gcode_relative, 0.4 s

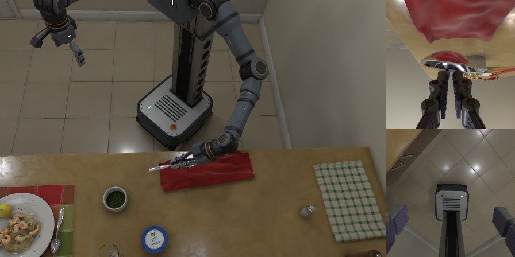R 607 27 405, 0 0 -100, 0 -100 0, 106. L 558 482 98, 66 -50 -57, 60 80 0, 7. Camera 918 759 1295, -39 -24 -89, -66 75 8

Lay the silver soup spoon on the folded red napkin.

T1 G91 G1 X0.0 Y0.0 Z0.0 A0.0 B0.0 C0.0 S106.0
T2 G91 G1 X-47.0 Y47.1 Z-9.8 A0.2 B0.1 C-1.1 S0.4
